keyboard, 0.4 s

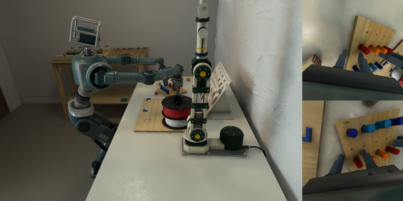R 150 755 1707, -11 97 22, -40 -25 88, 55. L 83 754 1854, 18 91 -39, 35 -42 -83, 35. Base. Camera 786, -3 44 90, 100 6 0

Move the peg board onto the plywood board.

R> a6 f3 w14 L> d6 f3 s14
